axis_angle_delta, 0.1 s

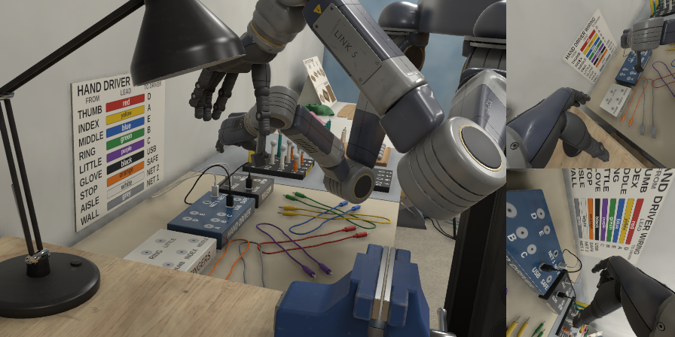R 418 -242 180, -30 -72 -62, 92 -38 0, 66, tips 15 -9 124, 15 98 125, 6 44 74, -10 40 66, -22 39 60. L 481 168 338, 5 2 -100, -59 81 -2, 96, tips 15 12 123, 21 -106 124, 4 -106 125, -13 -107 122, -28 -104 102. Base. Camera 578 980 500, -15 -95 -28, -99 14 6

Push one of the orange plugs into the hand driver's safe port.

right position: 0.6 3.2 -0.4; rotation: 0.06 -0.04 1.00 11.9; gripper: 5.0; thumb: 0.0 1.1 0.0; index: 0.0 -1.4 -0.8; middle: 0.0 0.0 0.0; little: 0.0 0.0 0.0
left position: 0.0 0.0 0.0
base: 0.0 0.0 0.0
